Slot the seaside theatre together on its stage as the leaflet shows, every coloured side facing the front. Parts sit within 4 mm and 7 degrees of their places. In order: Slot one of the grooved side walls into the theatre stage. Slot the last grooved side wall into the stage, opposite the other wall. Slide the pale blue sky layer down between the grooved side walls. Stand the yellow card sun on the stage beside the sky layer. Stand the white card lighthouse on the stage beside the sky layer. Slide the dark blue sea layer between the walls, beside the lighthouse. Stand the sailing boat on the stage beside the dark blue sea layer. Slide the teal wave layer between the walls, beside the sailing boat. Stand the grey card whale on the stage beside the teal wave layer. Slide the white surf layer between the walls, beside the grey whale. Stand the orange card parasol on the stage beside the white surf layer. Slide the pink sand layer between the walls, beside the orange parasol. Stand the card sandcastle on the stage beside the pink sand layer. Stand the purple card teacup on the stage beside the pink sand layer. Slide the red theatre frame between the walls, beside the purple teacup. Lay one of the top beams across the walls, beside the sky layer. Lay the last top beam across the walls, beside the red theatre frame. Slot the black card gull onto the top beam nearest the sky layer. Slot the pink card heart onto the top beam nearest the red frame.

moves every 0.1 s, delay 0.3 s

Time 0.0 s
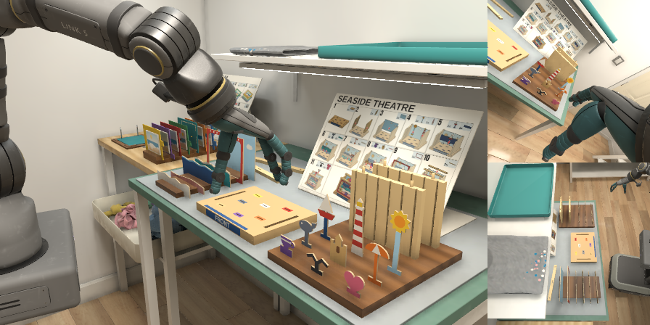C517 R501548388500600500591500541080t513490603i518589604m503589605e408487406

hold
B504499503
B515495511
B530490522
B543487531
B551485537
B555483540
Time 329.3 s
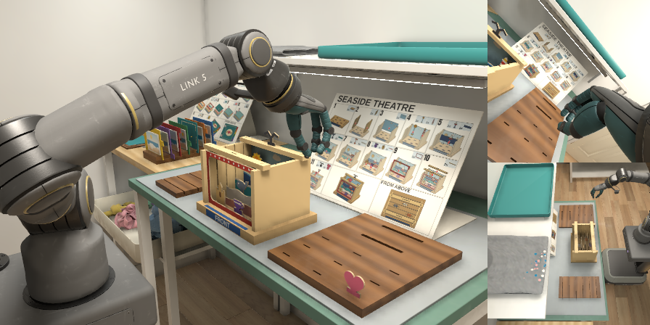C517 R529547421517598512582479553009t511528604i518549605m503549605e443531356

B476445500
B477450500
B479455499
B482461499
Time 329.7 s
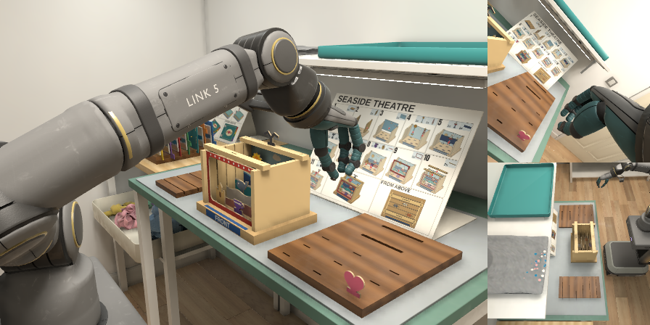C517 R535547393517598512582479553009t511528604i518549605m503549605e448531328

B486467500
B489474500
B491481500
B494488500
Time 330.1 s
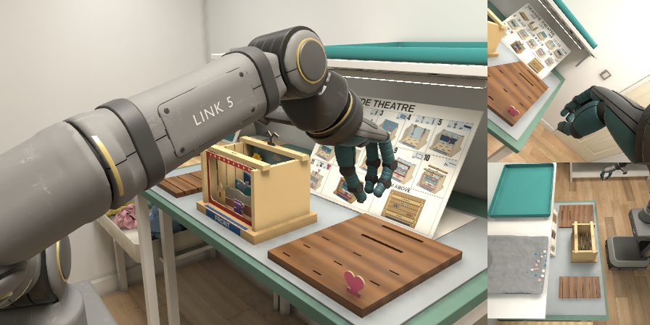C517 R539547373517598512582479553009t511528604i518549605m503549605e452531307

hold
hold
hold
hold
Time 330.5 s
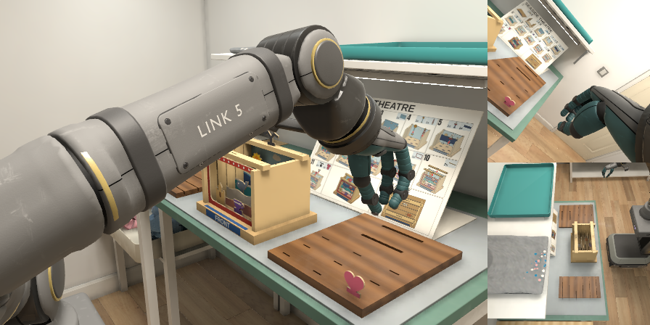C517 R540547365517598512582479553009t511528604i518549605m503549605e454531297

hold
R501508509t502495500i500507500m500507500
R502518519t502494500i500508500m500508500
R503532530
R503542537
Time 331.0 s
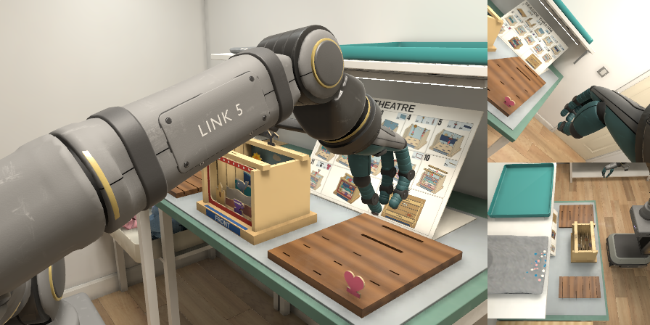C517 R540547366517598512582480553009t511528604i518549605m503549605e454531297

R503549541e517491514
R503553543e521489519
R503554545499498501500e527490524
R502554545498497503500e533492529
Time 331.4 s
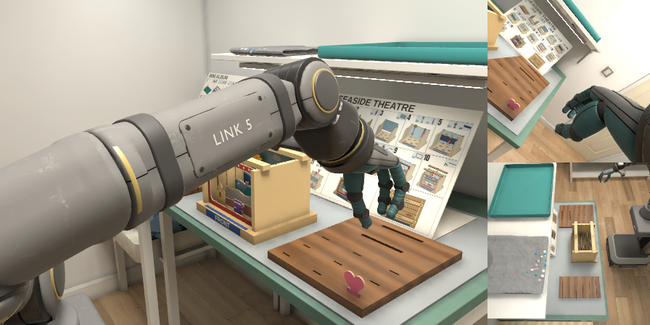C517 R541556374517598512582480553022t513522604i518557605m503557605e457529300

R502551544497497503500e536496531
R503548540497497503500
R503544533
R503538524499498501500
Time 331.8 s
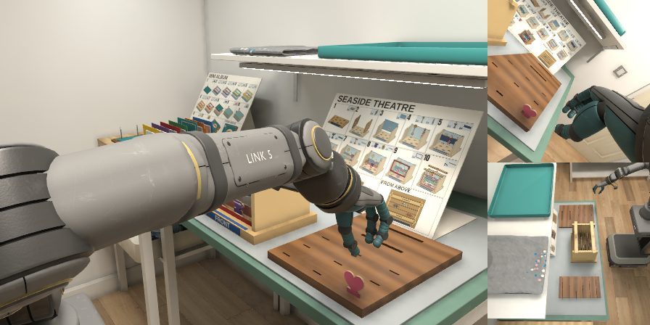C517 R542575389515598511582482555022t513522604i518557606m503557605e466525307

R502530514
R501522506
R500513501
R500506500
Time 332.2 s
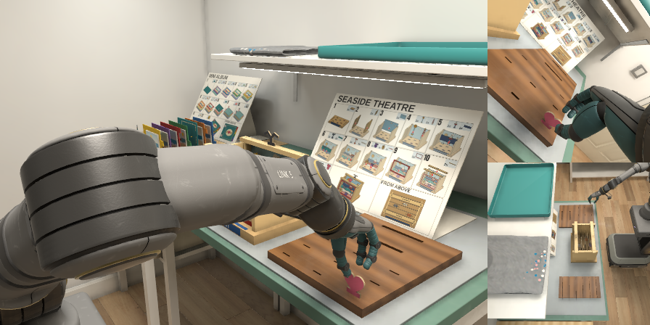C517 R543591401512599508580486558022t513522604i518557606m503557605e477526317

hold
hold
hold
hold
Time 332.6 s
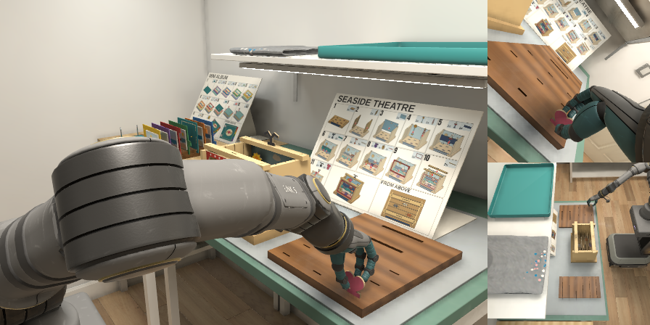C517 R543597403512599508580486558022t513522604i518557606m503557605e480528318

hold
R500500499
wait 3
Rt501505500i500494500m500494500
Rt501514499i500492500m500490500
Ri500492500
Rt501510499i500493499
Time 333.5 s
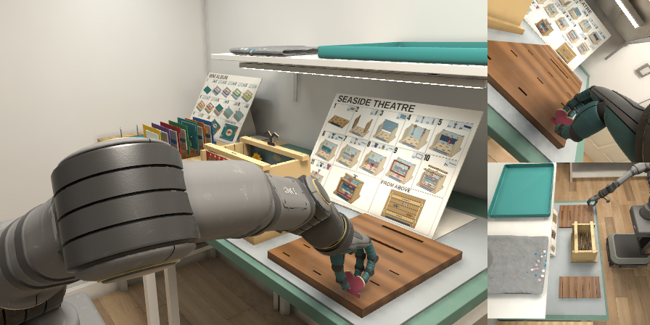C517 R543597403512599508580486558022t513522604i518557606m503557605e480528318

Ri500495500
Ri500497500m500498500
Rt500504499i500495499m501497500
Rt500506499i499494498m501496500
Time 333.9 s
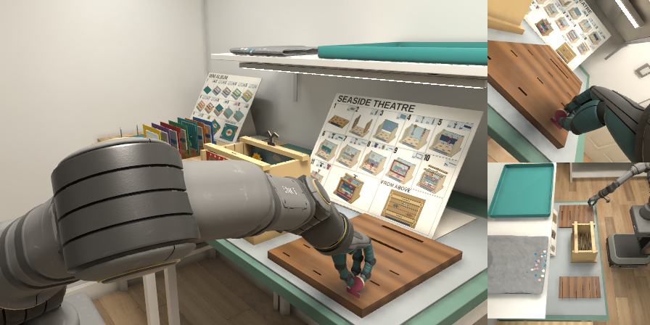C517 R543597403512599508580486558001t514534604i518548605m503548605e480528318

Rt500507498i499493497
Rt499509498i499493497m500497499
Rt500510497i499493497m499497498
Rt500512496i499492497m499498497
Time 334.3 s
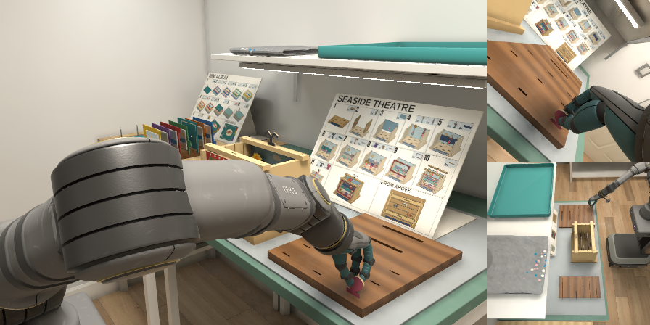C517 R543597403512599508580486558000t514535604i518546606m504546606e480528318

hold
hold
R500499500
R500497500
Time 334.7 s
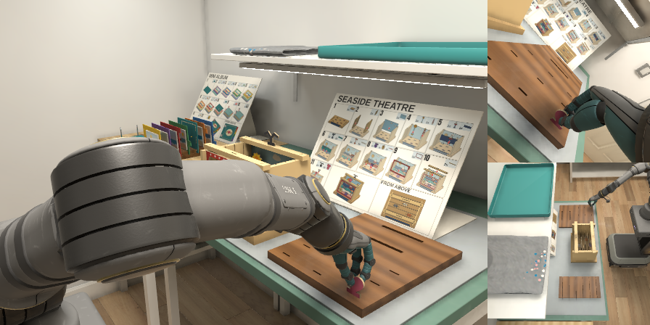C517 R543597403512599508580486558000t513536604i517546606m503547605e480528318

R500494500
R500490500
R500488500
R501488500
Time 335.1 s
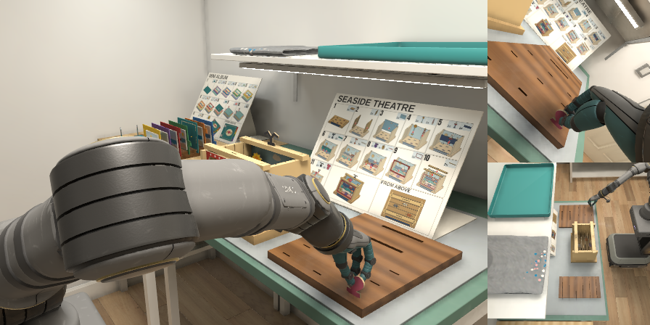C517 R543596403512599508580486558000t513536604i517547606m503547605e480528318

hold
R500496500
R500499500
hold
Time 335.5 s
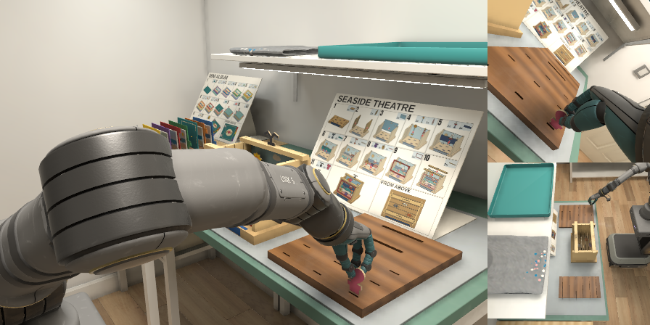C517 R543593403512599508580486558000t513536604i517547606m503547605e478526318

hold
R495495509500500501500e502500503
R489490518e503497508
R481483530501500501500e503493515
R475479538501500501500e503488520
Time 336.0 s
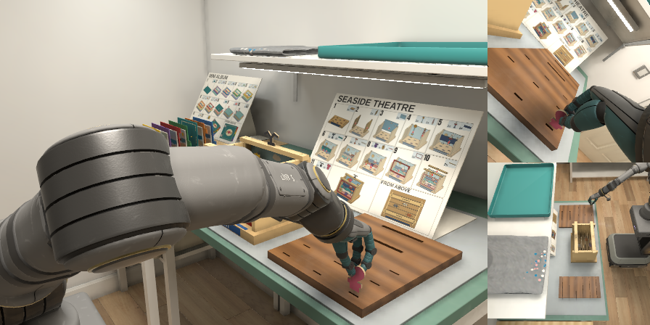C517 R543592403512599508580486558000t513536604i517547606m503547605e478526318

R471474544e503486524
R468470546501500501500e502485527
R467466546501500502500e501485527
R466464544e499486528
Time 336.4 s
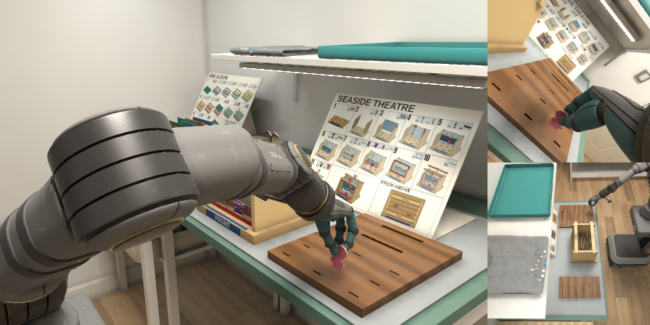C517 R536586413510599509580486558000t513536604i517547606m503547605e479524322

R467462543501500502500e498486528
R467462542e497487529
R467461542502500502500e497488530
R467462543e497490532
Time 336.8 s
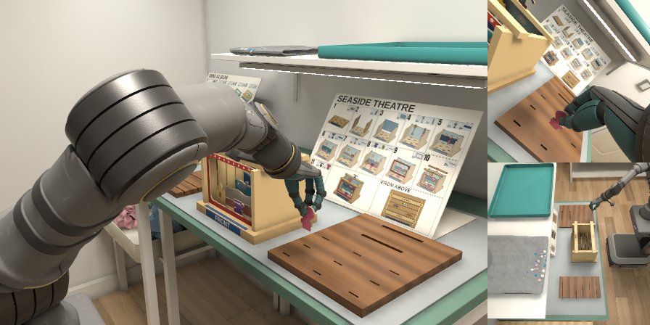C517 R525575429509599510581487558000t513536604i517547606m503547605e480519332

R468464544502500502500
R469467546502499502500
R470471549503499503500
R470476552503500503500e497501548
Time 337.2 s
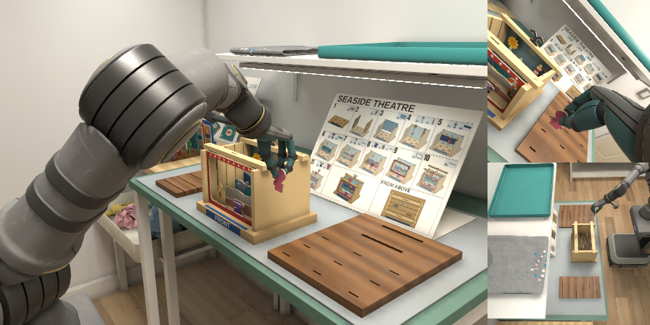C517 R513561444507599512581488557000t513536604i517546606m503547605e479514342

R472482554503500503500e497506551
R474488554503500503500e496510552
R478494550503500503500e495512548
R482498545503500503500e494514543
